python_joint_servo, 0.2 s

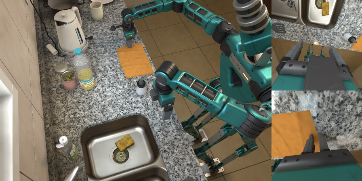R joints 99 70 -107 71 -83 84 1, 463 -518 913, 0 3 -100, -1 -100 -3, 20. L joints 122 17 -103 70 -60 98 -129, 497 80 1136, 0 0 -100, 0 -100 0, 94. Torso joints 172. Camera 728 509 1929, -16 -55 -82, -96 29 -1
right.servo_j([1.728, 1.218, -1.862, 1.231, -1.445, 1.459, 0.010])
right.gripper.move(0.020)
left.servo_j([2.136, 0.294, -1.802, 1.218, -1.047, 1.708, -2.244])
left.gripper.move(0.094)
torso.move(0.172)

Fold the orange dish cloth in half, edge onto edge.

right.servo_j([1.718, 1.209, -1.865, 1.217, -1.438, 1.457, 0.003])
right.gripper.move(0.000)
left.servo_j([2.134, 0.290, -1.802, 1.212, -1.047, 1.710, -2.246])
